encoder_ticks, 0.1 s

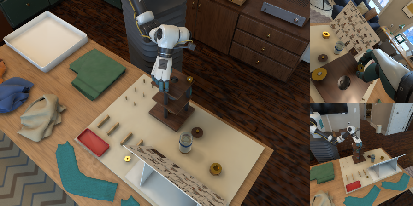R joints 45 1 83 -24 -99 35, 593 -303 288, 0 1 -100, 71 -71 0, 19, tips 15 29 124, 24 63 125, 6 63 125, -10 40 59, -21 40 54. Torso joints 417. Base. Camera 1193 -683 1199, -50 27 -83, 51 86 -3
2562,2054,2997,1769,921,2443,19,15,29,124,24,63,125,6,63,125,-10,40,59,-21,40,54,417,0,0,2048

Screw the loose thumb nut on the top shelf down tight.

2629,2014,2833,1606,858,2730,4,18,50,117,22,55,122,6,54,121,-10,41,57,-21,41,52,417,0,0,2048
